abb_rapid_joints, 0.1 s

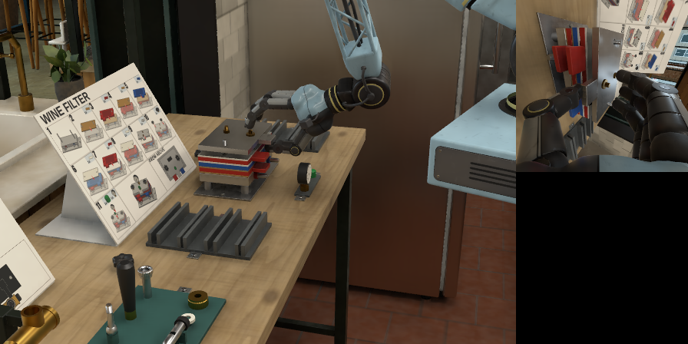R joints -9 52 -29 136 146 78 -162, 690 -53 131, 85 26 -46, 44 15 89, 59, tips 0 -41 174, 30 32 178, 0 42 178, -30 32 178. Torso joints 631. Camera -209 1205 684, 54 -74 -39, -81 -58 -2
MoveAbsJ [-9.5,52.2,-28.7,136.0,146.5,77.7,-162.4], vmax, fine, tool0;
g_MoveTo 59.4;
Set_thumb [0.0,-41.1,174.3];
Set_index [30.3,31.8,178.3];
Set_middle [0.0,41.6,177.9];
Set_ring [-30.3,32.1,178.0];
Set_torso [630.5];

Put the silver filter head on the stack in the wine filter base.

MoveAbsJ [-9.1,53.6,-28.4,135.8,146.8,78.5,-162.8], vmax, fine, tool0;
g_MoveTo 55.7;
Set_thumb [0.0,-39.1,175.3];
Set_index [30.3,31.9,178.4];
Set_middle [0.0,38.6,177.9];
Set_ring [-30.3,32.0,178.2];
